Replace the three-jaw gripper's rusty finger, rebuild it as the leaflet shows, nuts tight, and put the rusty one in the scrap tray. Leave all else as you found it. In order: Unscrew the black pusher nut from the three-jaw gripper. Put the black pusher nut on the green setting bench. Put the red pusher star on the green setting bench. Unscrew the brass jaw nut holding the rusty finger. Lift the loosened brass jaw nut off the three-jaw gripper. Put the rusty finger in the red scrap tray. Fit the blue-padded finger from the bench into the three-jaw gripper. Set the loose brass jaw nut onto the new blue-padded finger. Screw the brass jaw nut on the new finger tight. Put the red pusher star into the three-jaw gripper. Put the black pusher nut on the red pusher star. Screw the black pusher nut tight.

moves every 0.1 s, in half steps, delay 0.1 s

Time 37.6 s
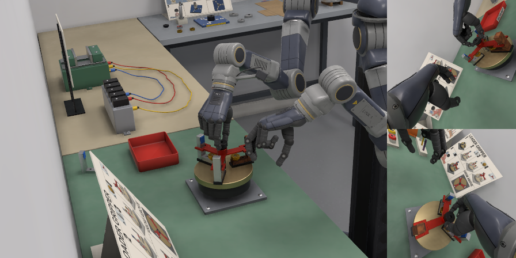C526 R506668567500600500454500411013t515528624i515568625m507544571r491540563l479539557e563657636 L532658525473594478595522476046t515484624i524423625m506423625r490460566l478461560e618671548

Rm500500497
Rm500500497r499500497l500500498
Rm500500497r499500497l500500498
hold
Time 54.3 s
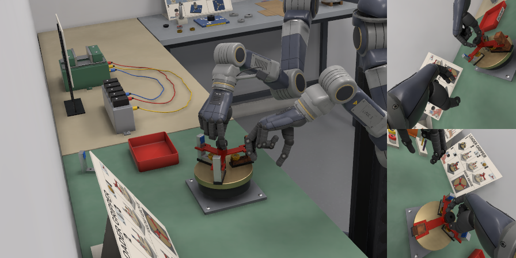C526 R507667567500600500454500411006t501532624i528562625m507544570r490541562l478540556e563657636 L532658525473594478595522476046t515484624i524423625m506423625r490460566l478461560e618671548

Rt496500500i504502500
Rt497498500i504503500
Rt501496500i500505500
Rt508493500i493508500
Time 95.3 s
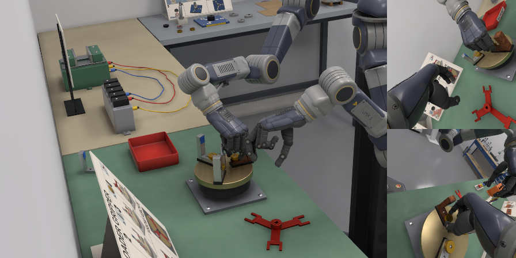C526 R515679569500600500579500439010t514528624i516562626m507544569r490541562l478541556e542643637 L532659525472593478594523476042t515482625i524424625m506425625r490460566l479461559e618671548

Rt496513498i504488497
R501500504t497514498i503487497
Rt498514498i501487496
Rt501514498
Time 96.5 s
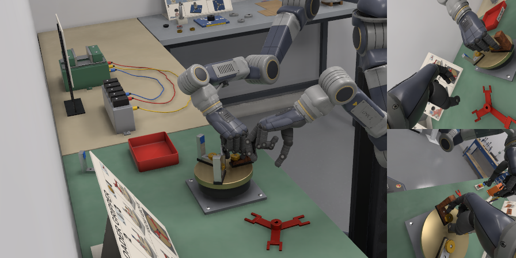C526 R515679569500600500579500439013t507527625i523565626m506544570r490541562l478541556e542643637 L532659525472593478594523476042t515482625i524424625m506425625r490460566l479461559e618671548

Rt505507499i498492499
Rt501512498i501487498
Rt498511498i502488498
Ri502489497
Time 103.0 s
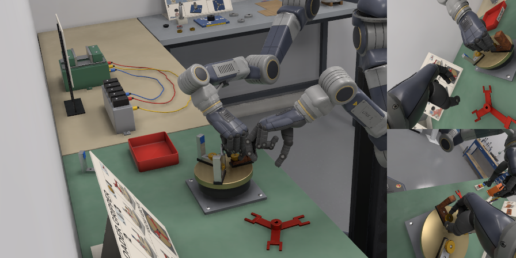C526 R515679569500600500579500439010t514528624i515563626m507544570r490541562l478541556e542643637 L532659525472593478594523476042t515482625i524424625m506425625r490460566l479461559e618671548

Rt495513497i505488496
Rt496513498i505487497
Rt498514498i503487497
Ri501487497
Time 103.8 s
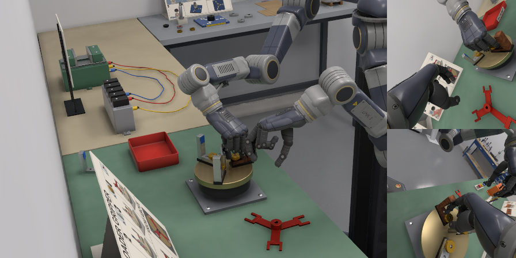C526 R515679569500600500579500439001t502534624i528557626m507544570r490541562l478541556e542643637 L532659525472593478594523476042t515482625i524424625m506425625r490460566l479461559e618671548

Rt503493500i497506500
Rt510491500i490509500
Rt515492500i486507500
Rt513497500i489503500
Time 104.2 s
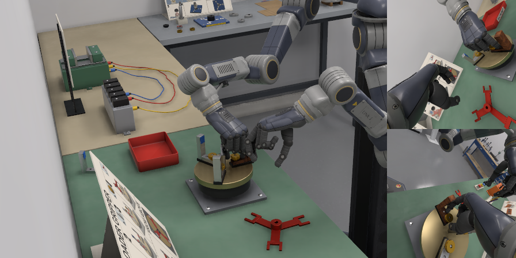C526 R515679569500600500579500439011t504528624i526563625m507544570r490541562l478541556e542643637 L532659525472593478594523476042t515482625i524424625m506425625r490460566l479461559e618671548

Rt507503500i494496500
Rt503510499i500490499
Rt501513498i501487498
Rt498510497i502489497
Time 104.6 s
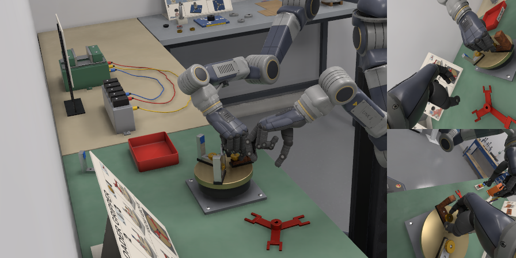C526 R515679569500600500579500439011t516528624i515564625m507544570r490541562l478541556e542643637 L532659525472593478594523476042t515482625i524424625m506425625r490460566l479461559e618671548

Ri502489497
Rt497510498i503489497
Rt496511498i504489497
Rt496512498i505488497
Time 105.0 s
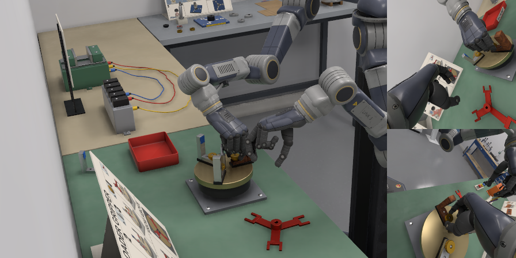C526 R515679569500600500579500439010t514529624i516563626m507544570r490541562l478541556e542643637 L532659525472593478594523476042t515482625i524424625m506425625r490460566l479461559e618671548

Rt496513498i505488497
Rt497514498i503487496
Ri501487496
Rt500513498i499487496
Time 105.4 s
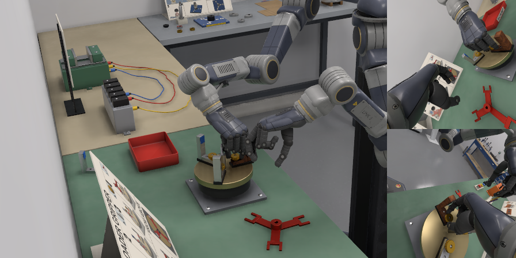C526 R515679569500600500579500439006t506531625i525560626m507544570r490541562l478541556e542643637 L532659525472593478594523476042t515482625i524424625m506425625r490460566l479461559e618671548

Rt496502500i503498500
Rt495499500i505501500
Rt496497500i504502500
Rt500495500i499505500
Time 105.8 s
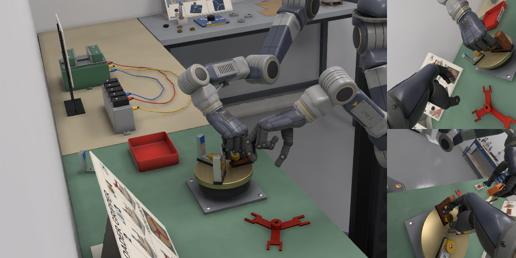C526 R515679569500600500579500439003t501533624i529558626m507544570r490541562l478541556e542643637 L532659525472593478594523476042t515482625i524424625m506425625r490460566l479461559e618671548

Rt507492500i492508500
Rt514491500i487508500
Rt515494500i487505500
Rt510500499i492499499
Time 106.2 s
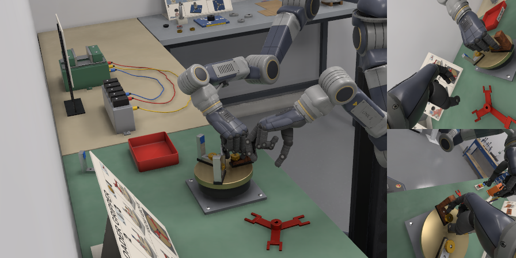C526 R515679569500600500579500439013t507527625i523565626m507544570r490541562l478541556e542643637 L532659525472593478594523476042t515482625i524424625m506425625r490460566l479461559e618671548

Rt504507499i498492499
Rt501512498i501488498
Rt498511498i502488498
hold
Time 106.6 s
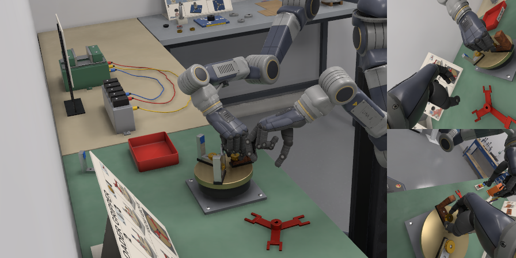C526 R515679569500600500579500439011t516528624i516563625m507544570r490541562l478541556e542643637 L532659525472593478594523476042t515482625i524424625m506425625r490460566l479461559e618671548

Rt496510498i502489497
Rt496511498i503489497
Rt496512498i504488497
Rt496513498i505488497
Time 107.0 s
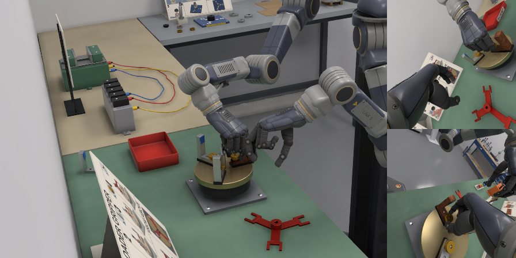C526 R515679569500600500579500439010t513529624i517563626m507544570r490541562l478541556e542643637 L532659525472593478594523476042t515482625i524424625m506425625r490460566l479461559e618671548

Rt497513498i504487497
Rt498514498i503487496
Rt500514498i501487496
Rt496503499i503497499
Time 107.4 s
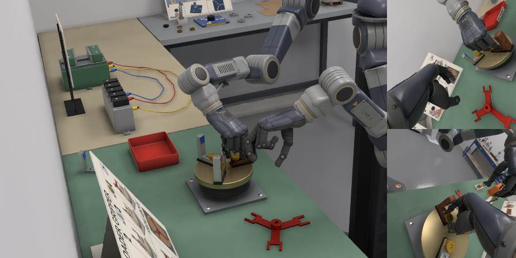C526 R515679569500600500579500439005t505532625i525559626m507544570r490541562l478541556e542643637 L532659525472593478594523476042t515482625i524424625m506425625r490460566l479461559e618671548

Rt495500500i503500500
Rt495498500i504502500
Rt498496500i501503500
Rt505493500i496507500
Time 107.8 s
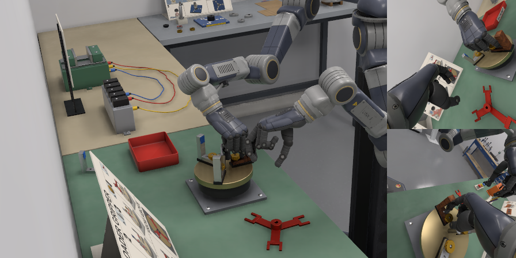C526 R515679569500600500579500439003t500533624i529558625m507544570r490541562l478541556e542643637 L532659525472594478594523476042t515482625i524424625m506425625r490460566l479461559e618671548

Rt512491500i489509500
Rt515493500i485507500
Rt512498500i490501500
Rt506504499i496495499
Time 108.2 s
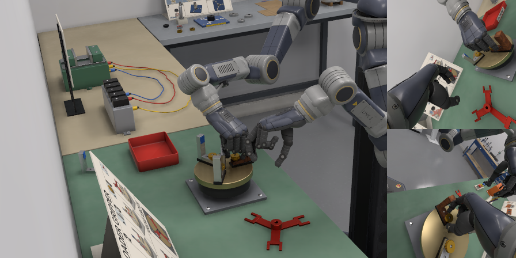C526 R515679569500600500579500439015t510525625i520567625m507544570r490541562l478541556e542643637 L532659525472593478594523476042t515482625i524424625m506425625r490460566l479461559e618671548

Rt502510498i500489498
Rt500512498i501487498
Rt498510498
Rt497510498i502489497
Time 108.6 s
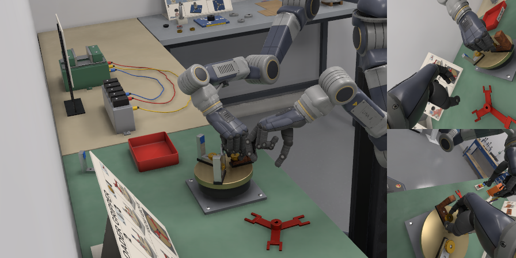C526 R515679569500600500579500439011t516528624i515563625m507544570r490541562l478541556e542643637 L532659525472593478594523476042t515482625i524424625m506425625r490460566l479461559e618671548

Rt496511497i503489496
Rt496512497i505488496
Rt495513498i505488497
Rt495514498i504487497
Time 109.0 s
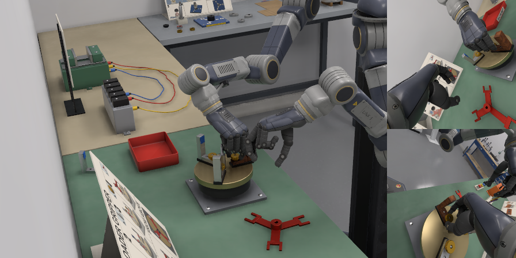C526 R515679569500600500579500439010t512529624i519562626m507544570r490541562l478541556e542643637 L532659525472593478594523476042t515482625i524424625m506425625r490460566l479461559e618671548

Rt497514498i503487497
Rt499514498i502487496
Ri500487496
Rt496501500i503499500
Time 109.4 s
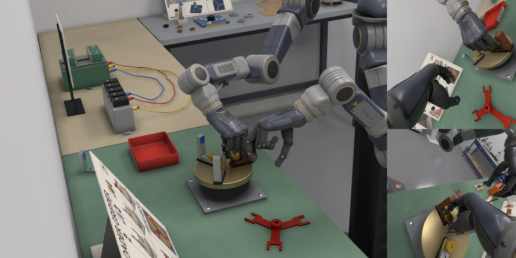C526 R515679569500600500579500439003t504533624i527558626m507544570r490541562l478541556e542643637 L532659525472593478594523476042t515482625i524424625m506425625r490460566l479461559e618671548

Rt495498500i504502500
Rt496497500i503503500
Rt502494500i498506500
Rt509492500i491508500
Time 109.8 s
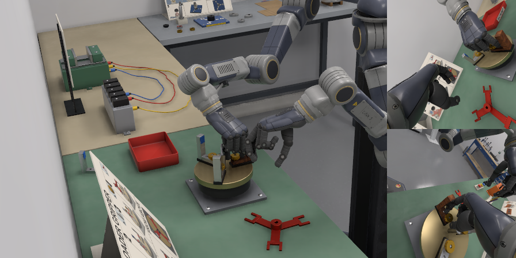C526 R515679569500600500579500439004t500533625i530559625m507544570r490541562l478541556e542643637 L532659525472594478594523476042t515482625i524424625m506425625r490460566l479461559e618671548

Rt514492500i486507500
Rt514496500i488503500
Rt508501499i493498499
Rt504508498i499491498
